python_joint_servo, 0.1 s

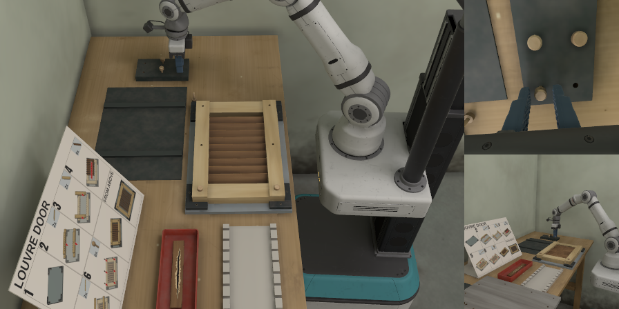R joints 22 36 87 0 58 -26, 612 -227 34, 0 0 -100, 5 -100 0, 26. Torso joints 380. Base. Camera 374 1135 1175, 3 -66 -75, -100 -5 0
arm.servo_j([0.390, 0.620, 1.510, 0.001, 1.012, -0.445])
arm.gripper.move(0.026)
torso.move(0.380)
base.move(0.000, 0.000, 0.000)

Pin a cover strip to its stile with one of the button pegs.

arm.servo_j([0.391, 0.629, 1.513, 0.001, 1.000, -0.446])
